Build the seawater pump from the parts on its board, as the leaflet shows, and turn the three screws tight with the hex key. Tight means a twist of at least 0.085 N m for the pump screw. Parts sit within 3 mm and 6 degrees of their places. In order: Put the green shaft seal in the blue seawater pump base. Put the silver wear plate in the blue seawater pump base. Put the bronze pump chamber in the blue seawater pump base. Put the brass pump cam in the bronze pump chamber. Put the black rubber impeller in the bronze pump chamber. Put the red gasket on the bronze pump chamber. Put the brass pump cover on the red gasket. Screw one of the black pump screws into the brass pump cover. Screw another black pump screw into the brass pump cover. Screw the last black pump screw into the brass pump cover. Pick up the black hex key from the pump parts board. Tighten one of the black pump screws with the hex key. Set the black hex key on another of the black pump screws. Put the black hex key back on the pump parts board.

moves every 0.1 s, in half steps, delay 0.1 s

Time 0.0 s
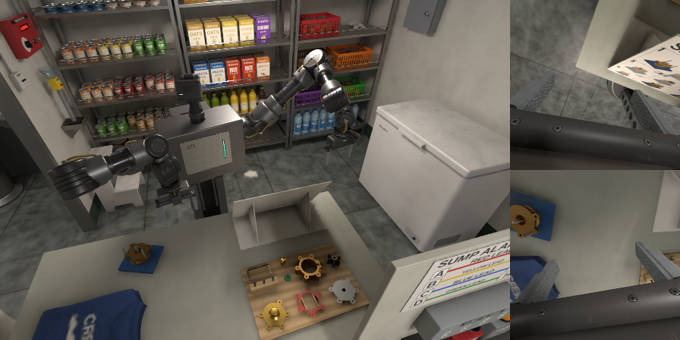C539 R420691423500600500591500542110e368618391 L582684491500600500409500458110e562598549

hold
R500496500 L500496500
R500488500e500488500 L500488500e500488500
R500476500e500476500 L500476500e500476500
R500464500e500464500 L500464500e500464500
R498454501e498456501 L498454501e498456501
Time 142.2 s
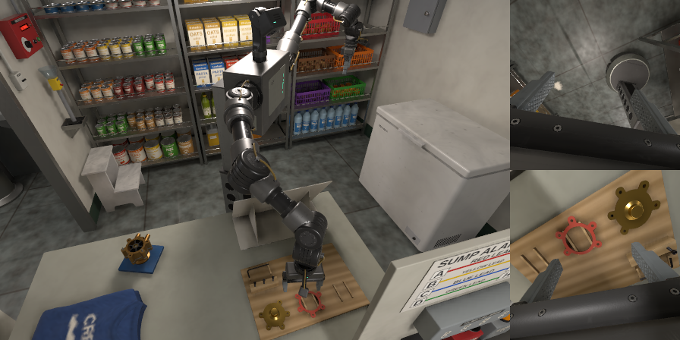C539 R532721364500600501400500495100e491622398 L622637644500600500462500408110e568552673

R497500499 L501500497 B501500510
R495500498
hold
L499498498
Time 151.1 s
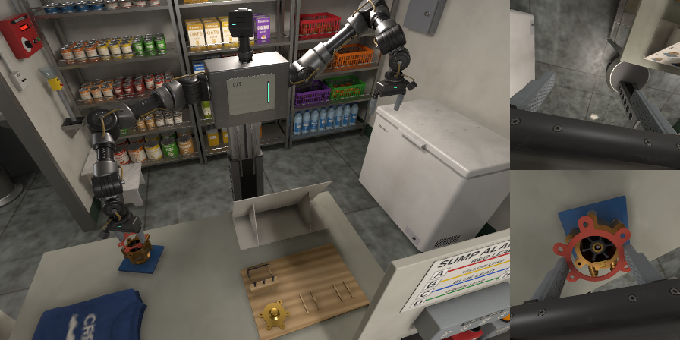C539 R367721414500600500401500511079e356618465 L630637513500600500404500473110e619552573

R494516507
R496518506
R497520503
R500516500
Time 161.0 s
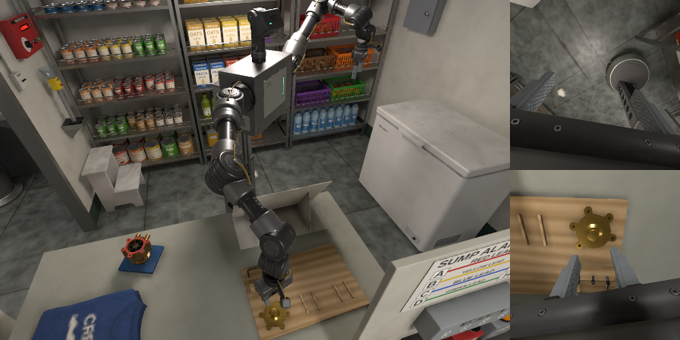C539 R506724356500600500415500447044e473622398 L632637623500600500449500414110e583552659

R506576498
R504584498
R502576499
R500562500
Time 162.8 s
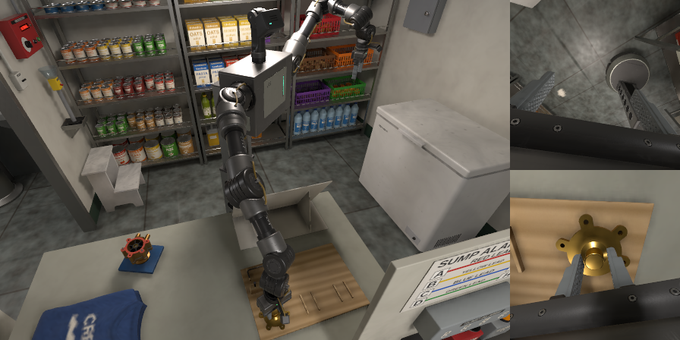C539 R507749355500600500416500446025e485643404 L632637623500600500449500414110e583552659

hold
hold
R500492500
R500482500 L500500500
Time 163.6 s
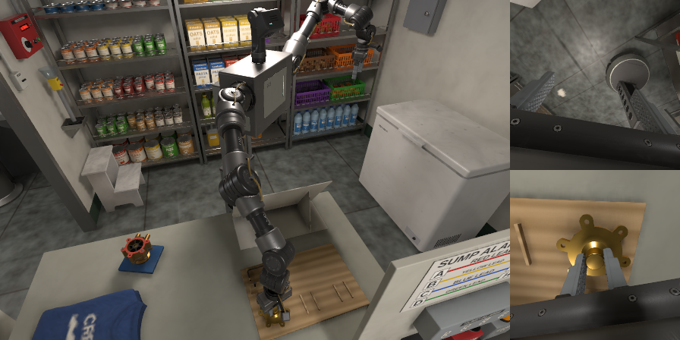C539 R506740355500600499416500446025e479634401 L633637622500600500449500414110e583552659

R471404504502494499500
R450414506502488499500
R444426507502488499500
R453440507500490500500
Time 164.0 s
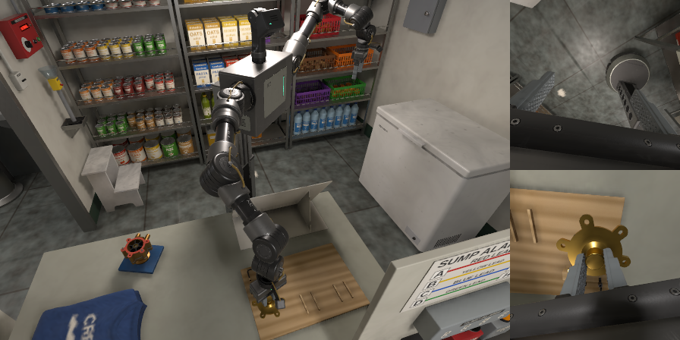C539 R499723356501600500419500442025e465622398 L633637622500600500449500414110e583552659

R467458505500492500500
R482474503
R492486501
hold
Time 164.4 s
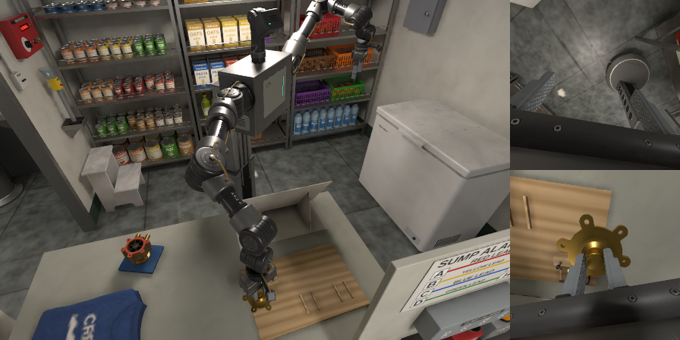C539 R494717357501600500421500439025e458618399 L633637623500600500449500414110e583552659

hold
hold
hold
B500500497
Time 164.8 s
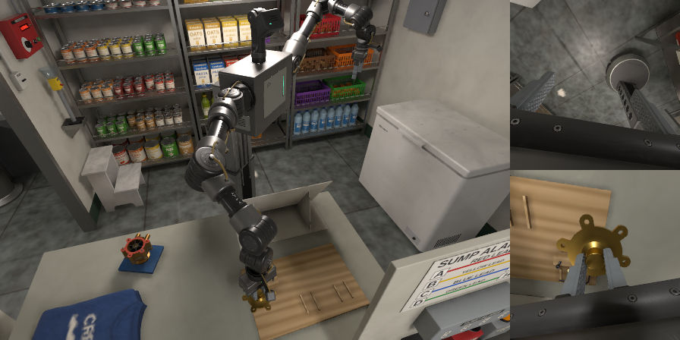C539 R494717357501600500421500439025e458618399 L633637622500600500449500414110e583552659

B499500489
B497500478
B496500465
R494498501 L497498497 B495500454
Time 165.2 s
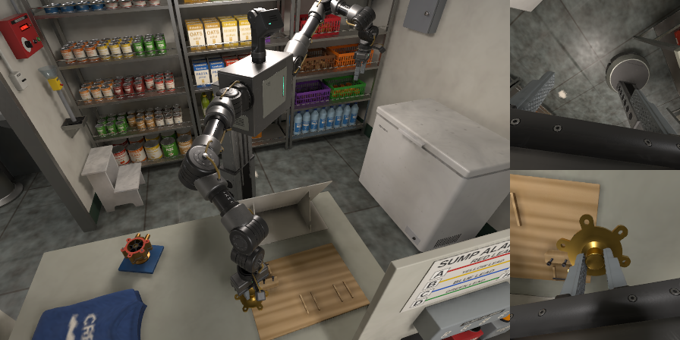C539 R481717358500600500417500444025e448618401 L636638614500600500444500417110e588552653

B494500445
R496498500 B493500437
B492500430
R497496503 L501500502 B492501426
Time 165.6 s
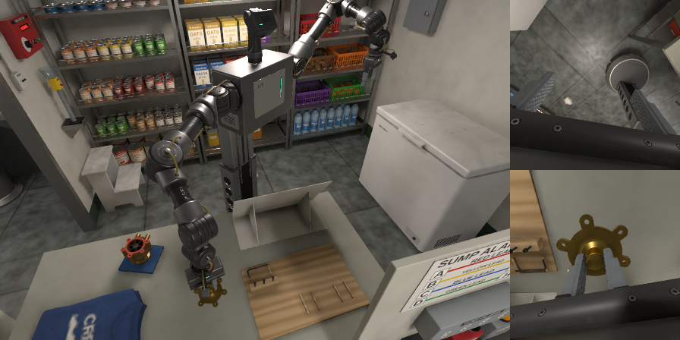C539 R442717363501600500409500460025e418618413 L641637587500600500430500428110e601552635

B492501421
B491501420
B491501421
B492501424
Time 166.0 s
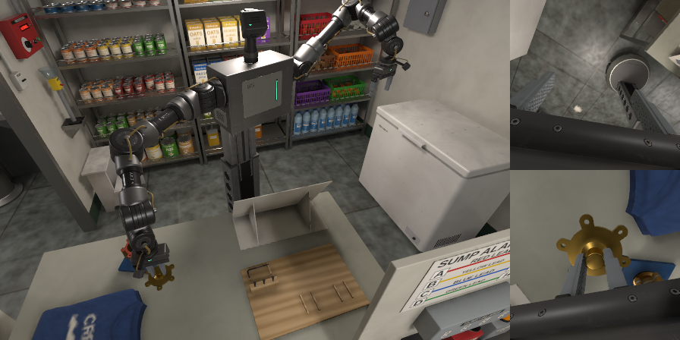C539 R400717379500600500402500479025e390618429 L641637557500600500417500444110e611552615

B492501430
B492501435
B494500443
R503494501 B495500451
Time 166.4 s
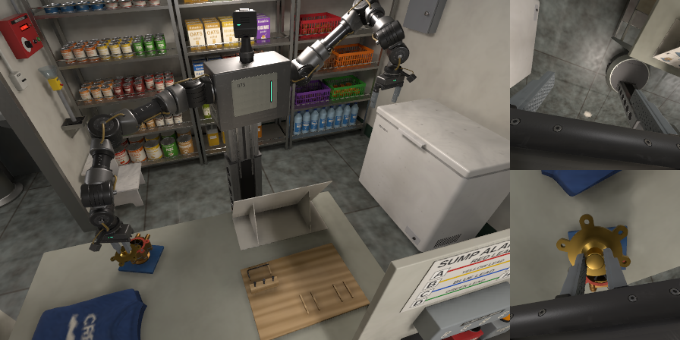C539 R359717406500600499400501502025e358618460 L634637525500600500407500464110e618552584

R504496498 B496500461
L503500501 B497500473
R504496498 L503500503 B498500485
R506496498 L504502505
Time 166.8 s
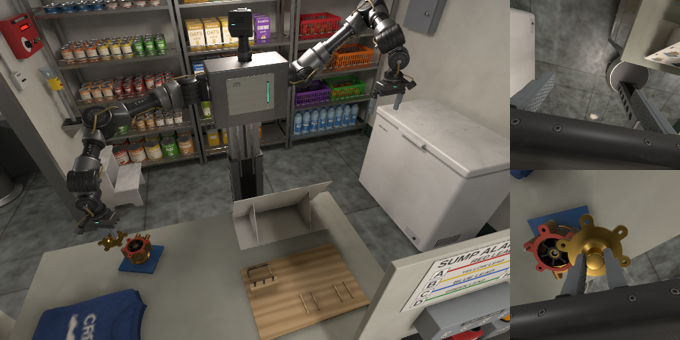C539 R345717418501600499401501511025e349618473 L629637513500600500404500473110e619552573

hold
hold
L503500501
hold
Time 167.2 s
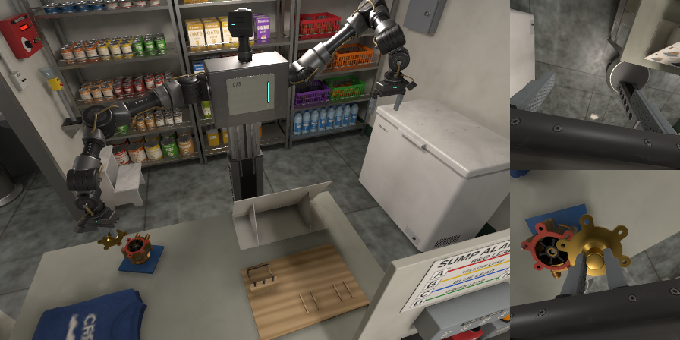C539 R346717418500600499401500511025e349618472 L630638513500600500404500473110e619552574

hold
hold
hold
hold
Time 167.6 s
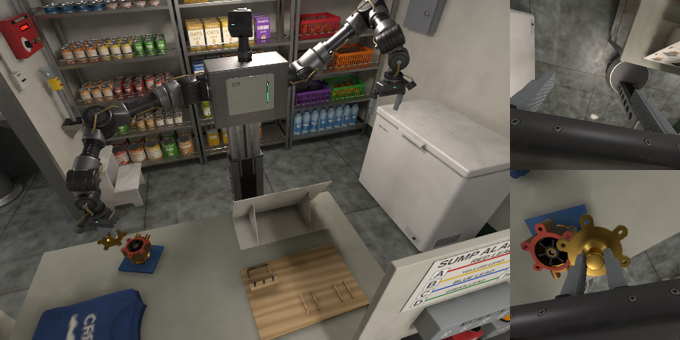C539 R345717418500600499401500511025e349618472 L629637513500600500404500473110e619552574

R509496500
R517496499
R533496496
R550498496
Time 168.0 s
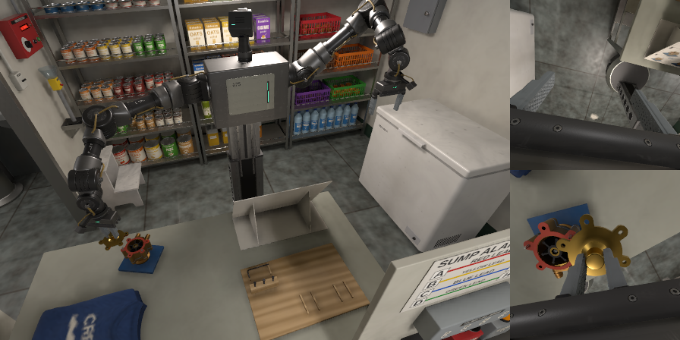C539 R348717417500600499401500511025e349618472 L630637513500600500404500473110e619552574

R567498495
R572498495
R567498495
R553502497502500499500
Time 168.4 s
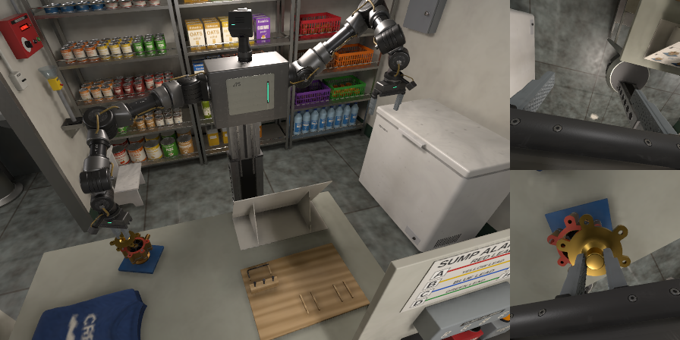C539 R362717416500600499401500511025e352618469 L630637513500600500404500473110e619552574

R532508497
R517512499
R506514499
R504512500
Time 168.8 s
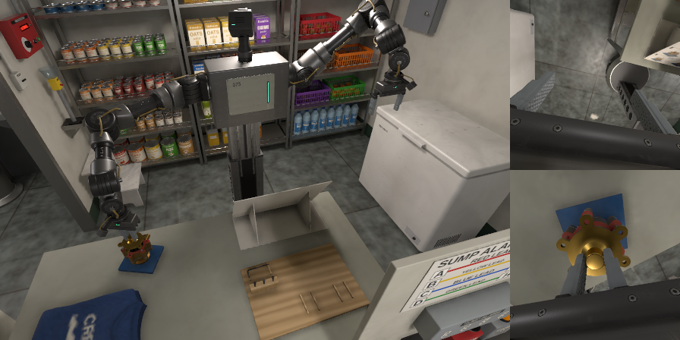C539 R367720416500600500401500511025e354620467 L630637513500600500404500473110e619552574

R501506502
hold
hold
hold
hold
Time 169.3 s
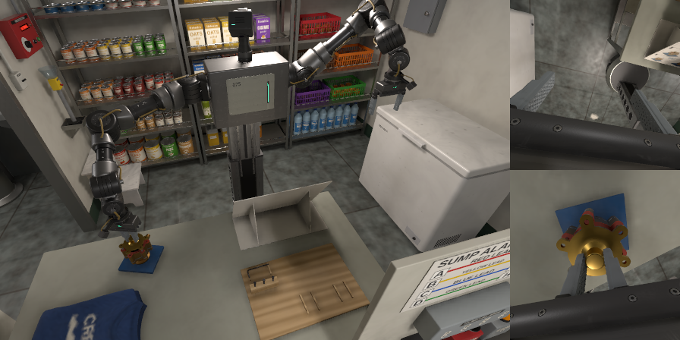C539 R367721416500600500401500511025e354620467 L630637513500600500404500473110e619552574

hold
R500498500
R499500498499498503500
R499504498
R500506500
R500508500
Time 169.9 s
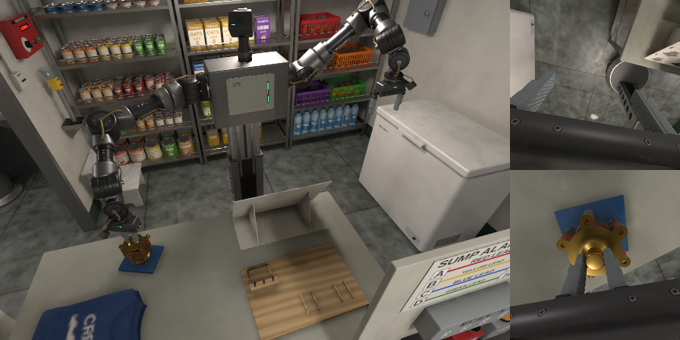C539 R366722415499600500400499510025e354621466 L630637513500600500404500473110e619552574

R503508501
R503508501
R501508502
R500506500
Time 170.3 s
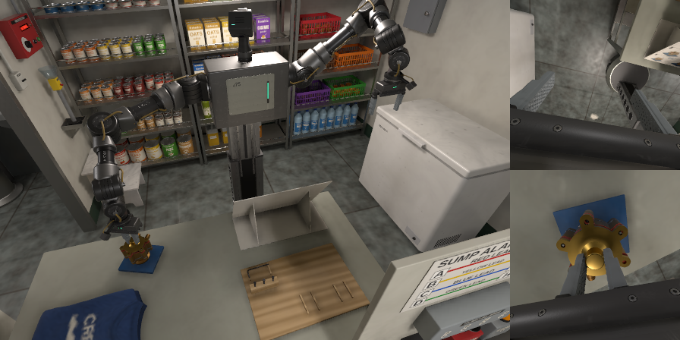C539 R366725415499600500400499510025e355622466 L630637513500600500404500473110e619552574

R500506500
R500508500
R500508500
R500506500
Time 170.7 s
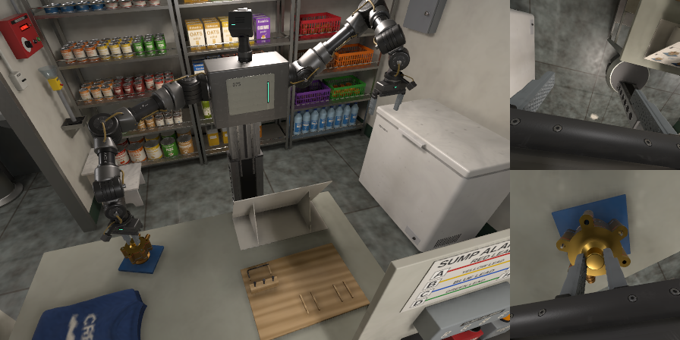C539 R366726415500600500400500510025e355623466 L630637513500600500404500473110e619552574

R500496500
hold
hold
hold
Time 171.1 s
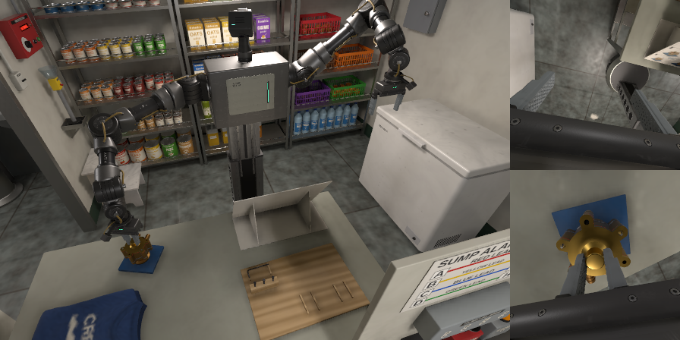C539 R366726415499600500400499510025e355623466 L630637513500600500404500473110e619552574

hold
hold
R500500500500500500514
R500500500500500500510
hold
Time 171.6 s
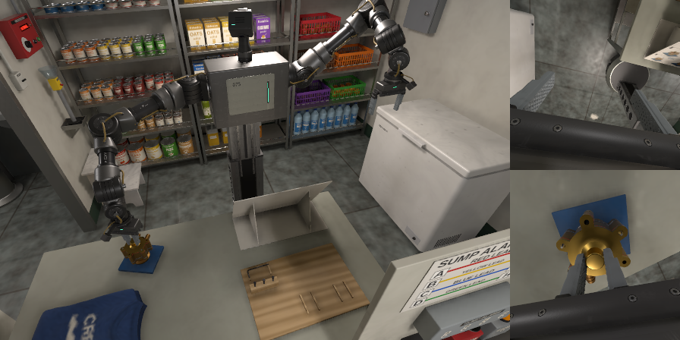C539 R366726415499600500400499510030e355623466 L630637513500600500404500473110e619552574

hold
hold
R500500500
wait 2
R500492500
R500480500
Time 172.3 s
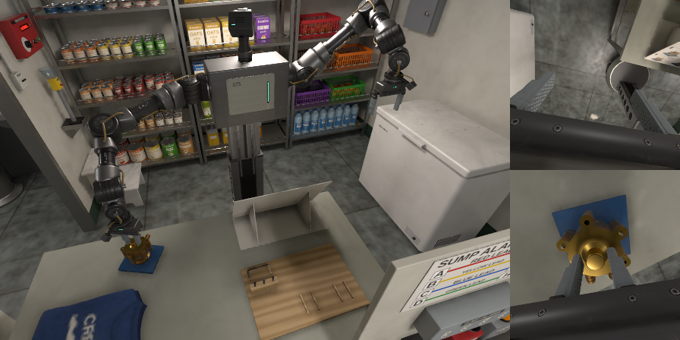C539 R366726415499600500400499510035e355623466 L630637513500600500404500473110e619552574

R500460500
R501448502500498500489
R501456502500488500500
R501474502502476499500
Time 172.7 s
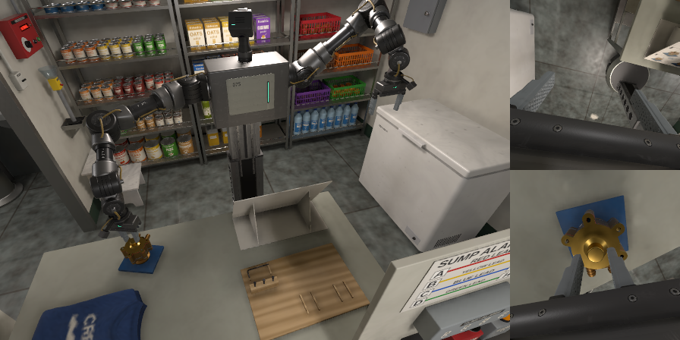C539 R367719415499600500400499509035e354620467 L630637513500600500404500473110e619552574

R501488502502468499500
R502492499500464500500
R503496501500462500500
R503496503500464500500
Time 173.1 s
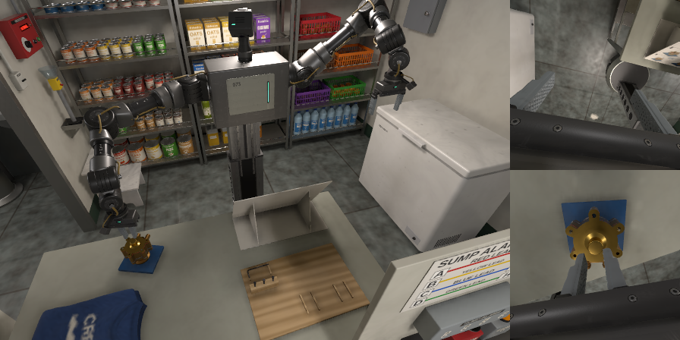C539 R367715415500600500401500486024e353617468 L630637513500600500404500473110e619552574

R503496503500470500500
R502496504500476500500
R501498502502484499500
R500498500502490499500
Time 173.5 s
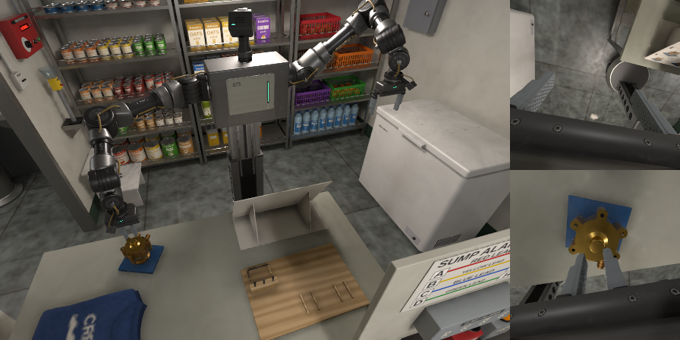C539 R367715416500600500406500467024e353617468 L630637513500600500404500473110e619552574

R500500500500494500500
hold
hold
hold
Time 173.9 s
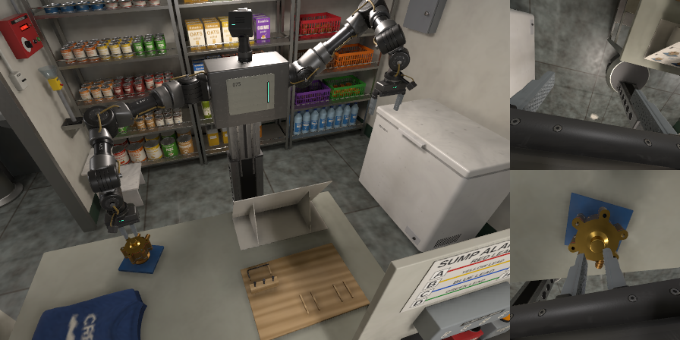C539 R367715416500600500407500463024e353617468 L630637513500600500404500473110e619552574

B500500503
B500500510
B499500521
R502498499 B499500534
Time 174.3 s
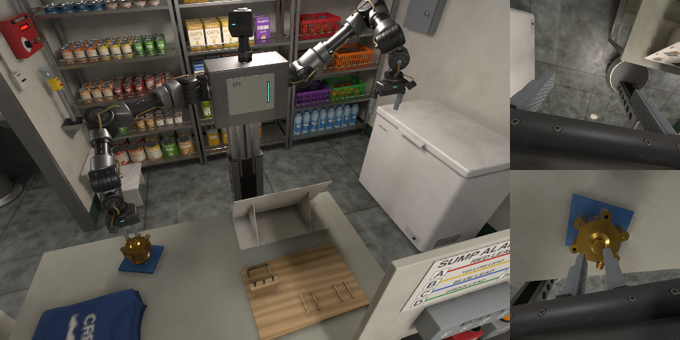C539 R369715415500600500407500462024e354617467 L630637515500600500404500472110e619552575

R504496500 L504500505 B498500544
B498500553
R504498500 B498500562
L500500504 B498500569
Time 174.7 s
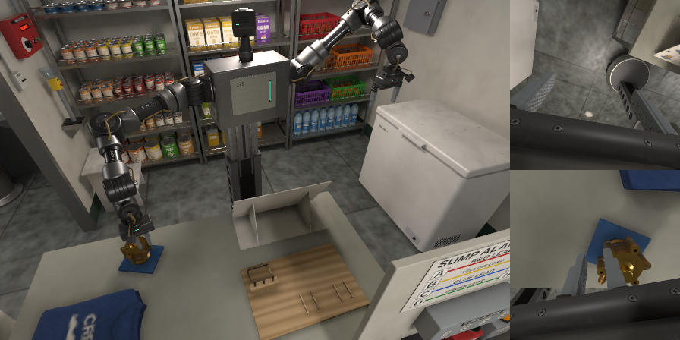C539 R389715403500600500413500451024e367617452 L635637535500600500408500460110e617552593

B497500574
R500500500 B497500578
B497500578
B497500578
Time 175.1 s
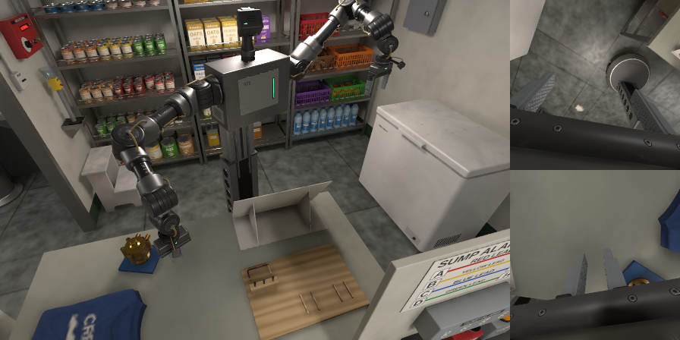C539 R426715388500600500425500433024e394617431 L638637571500600500419500441110e607552624

R500500500 B497500578
B498500575
L500500500 B498500569
B498500564
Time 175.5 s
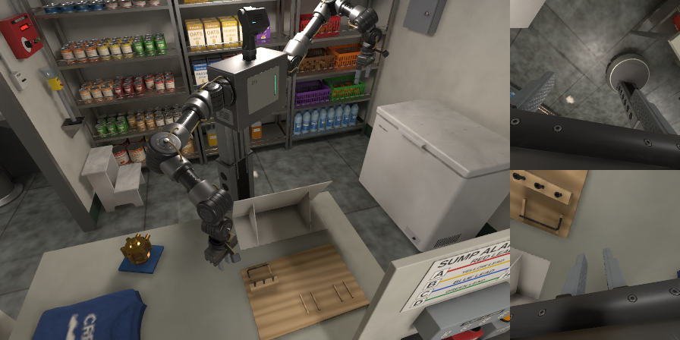C539 R473715381500600500445500417024e436617414 L632637612500600500437500423110e586552658

R498500501 B498500555
B498500546
R497500499 L498498496 B499500536
B499500525
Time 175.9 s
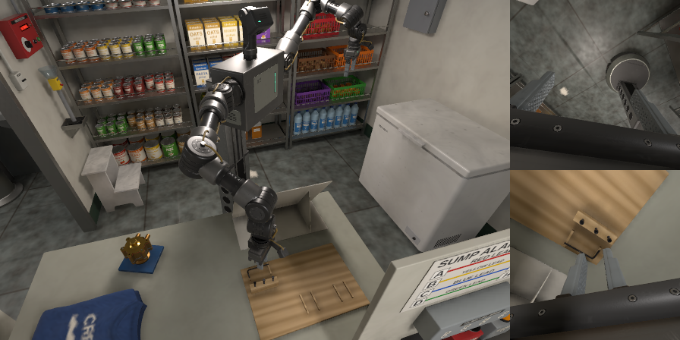C539 R502715384500600500459500409024e457617410 L623637636500600500450500414110e572552673

R497502497 B499500514
R495502498 L502500495
hold
hold
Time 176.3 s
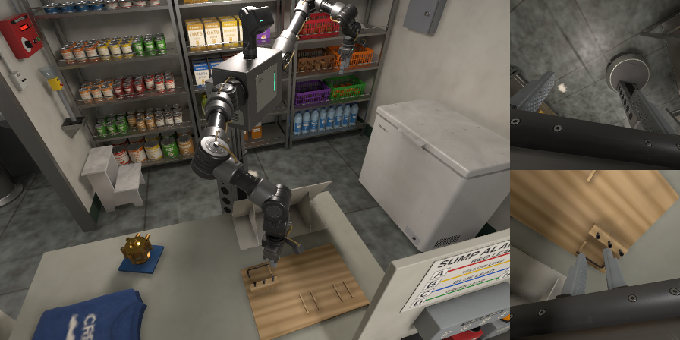C539 R508715385500600500462500408024e460617410 L620637641500600500453500412110e569552675

hold
hold
hold
R500510500
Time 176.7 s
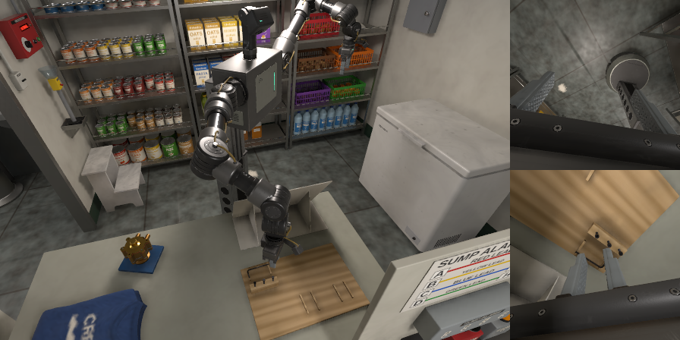C539 R508715384500600500462500408024e460617410 L620637641500600500453500412110e569552675

R497522499
R497544497
R497562497
R497578497
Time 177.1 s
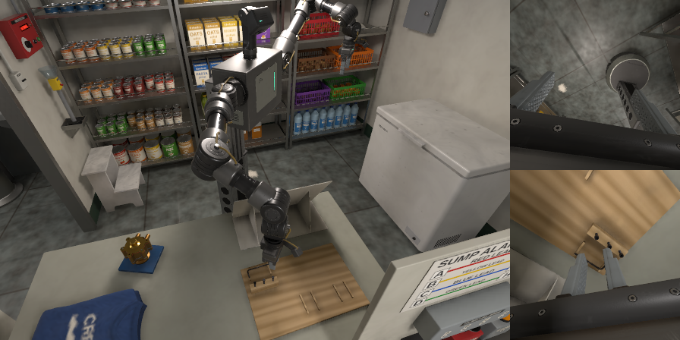C539 R507721384500600500462500408024e463621410 L620637641500600500453500412110e569552675

R497580499
R497568499
R497552499
R498534501
